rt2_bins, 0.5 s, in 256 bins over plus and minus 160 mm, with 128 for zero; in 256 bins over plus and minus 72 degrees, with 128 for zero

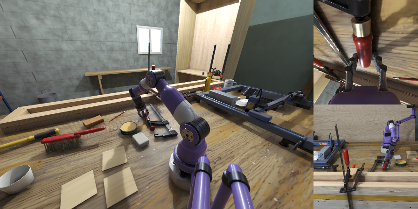R 324 -319 25, -2 -46 -89, 73 60 -33, 39. Camera 28 312 438, 27 -86 -43, -95 -30 0

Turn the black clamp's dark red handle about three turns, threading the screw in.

0 123 125 129 177 76 115 133
